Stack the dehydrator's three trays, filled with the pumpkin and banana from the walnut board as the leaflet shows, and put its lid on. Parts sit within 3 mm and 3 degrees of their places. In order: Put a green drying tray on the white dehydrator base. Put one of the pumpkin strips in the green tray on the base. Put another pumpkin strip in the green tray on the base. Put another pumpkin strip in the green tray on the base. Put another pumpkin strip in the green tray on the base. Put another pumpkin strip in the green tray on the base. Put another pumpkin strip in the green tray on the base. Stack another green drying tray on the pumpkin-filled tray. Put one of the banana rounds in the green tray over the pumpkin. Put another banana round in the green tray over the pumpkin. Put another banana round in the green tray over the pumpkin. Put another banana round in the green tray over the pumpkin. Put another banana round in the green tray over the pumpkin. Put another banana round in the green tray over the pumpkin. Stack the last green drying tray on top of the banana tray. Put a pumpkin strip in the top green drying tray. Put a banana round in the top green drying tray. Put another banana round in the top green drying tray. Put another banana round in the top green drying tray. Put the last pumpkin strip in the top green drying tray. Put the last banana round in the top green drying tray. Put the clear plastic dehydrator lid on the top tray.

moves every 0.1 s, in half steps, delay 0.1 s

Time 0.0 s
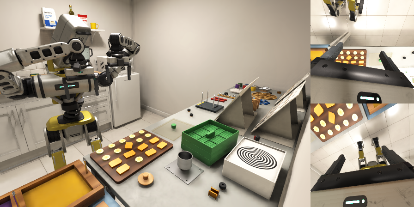C521 R422565427500600500416500446110e360528395 L453559480500600500584500554110e465516550

hold
B500500503
B500500509
B500500518
B500500528
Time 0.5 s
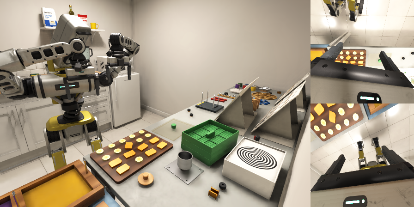C521 R424565428500600500417500444110e363528395 L453559483500600500583500556110e463516553

R501500502 B500500537
L501500502 B500500545
B500500553
B500500560
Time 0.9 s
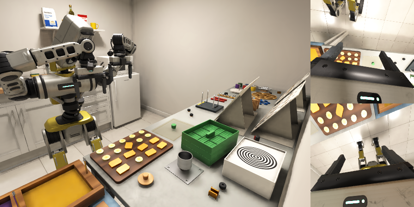C521 R434565438500600500427500432110e376528395 L454559496500600500573500568110e454516565

B500500565
L498500501 B500500570
B500500575
R501500502 B500500578
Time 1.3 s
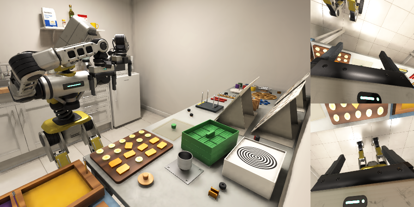C521 R444565453500600500444500417110e396528399 L451559515500600500556500583110e437516582

B500500580
B500500581
B500500581
B500500579
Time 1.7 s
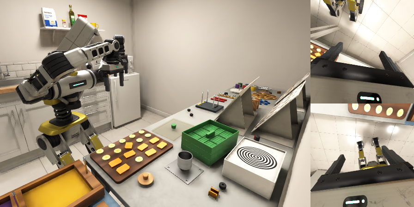C521 R451566471500600500463500407110e418528409 L444559532500600500537500593110e413516596

B500500577
B500500574
B500500570
B500500564
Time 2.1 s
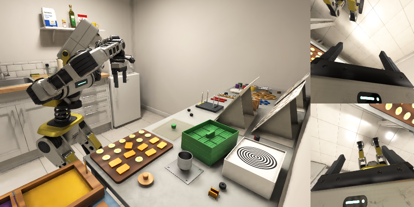C521 R454565492500600500487500401110e436528422 L432559550500600500513500599110e389516603

B500500558
B500500551
B500500543
R500500497 B500500535
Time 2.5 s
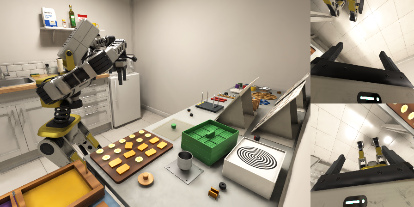C521 R453565504500600500501500400110e446528434 L424559558500600500500500600110e371516605

L502500499 B500500526
B500500517
L502500499 B500500508
B505500502
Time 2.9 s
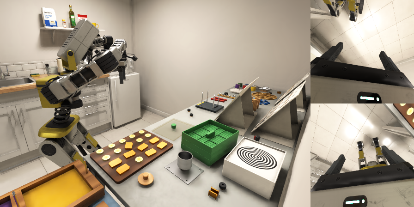C521 R452565508500600500506500400110e450528438 L420559561500600500494500600110e365516605

B517500499
B531500499
B544500500
B553500501
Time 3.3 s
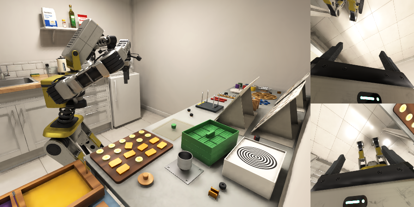C521 R464565509500600500506500400110e461528438 L432558561500600500494500600110e377516606

B559500500
B561500500
B560500500
B555500500
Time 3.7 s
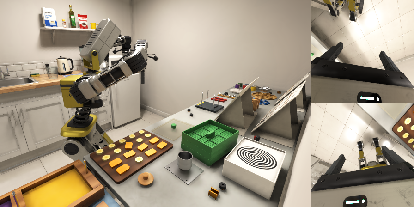C521 R491566510500600500506500400110e488528440 L458559563500600500494500600110e403516607

B547500500
B536500500
B524500500
hold
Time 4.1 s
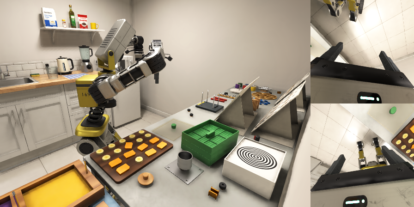C521 R508566511500600500506500400110e505528441 L476559564500600500494500600110e420516608

B502500500
hold
B502500500
B504500500
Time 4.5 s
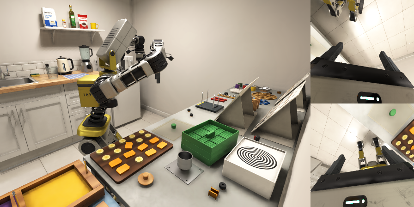C521 R508565511500600500506500400110e505528441 L476559564500600500494500600110e420516608

B505500500
B505500500
B506500500
B507500500
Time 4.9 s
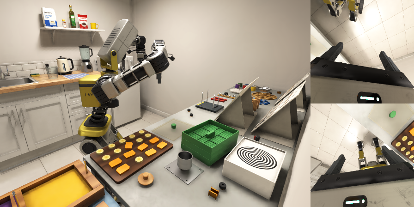C521 R510565511500600500506500400110e507528441 L478559564500600500494500600110e422516609

B507500500
B508500500
B509500500
B509500500
